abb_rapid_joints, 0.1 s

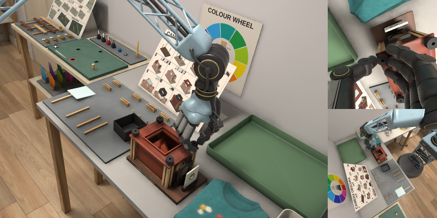R joints 1 53 -47 94 46 55 141, 666 -382 147, 0 1 -100, -90 44 0, 20, tips 0 -22 175, 30 16 176, 0 22 178, -30 16 176. Torso joints 530. Camera 56 -749 768, 62 52 -59, 69 -72 10
MoveAbsJ [1.2,52.8,-47.2,94.2,46.3,54.5,140.7], vmax, fine, tool0;
g_MoveTo 20.3;
Set_thumb [0.0,-22.1,175.3];
Set_index [30.3,16.5,176.3];
Set_middle [0.0,21.5,178.2];
Set_ring [-30.3,16.1,176.3];
Set_torso [530.2];

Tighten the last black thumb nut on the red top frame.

MoveAbsJ [1.3,52.5,-46.9,94.4,45.8,54.3,139.0], vmax, fine, tool0;
g_MoveTo 5.2;
Set_thumb [0.0,-19.1,174.3];
Set_index [30.3,16.4,176.3];
Set_middle [0.0,18.5,177.2];
Set_ring [-30.3,15.8,176.2];
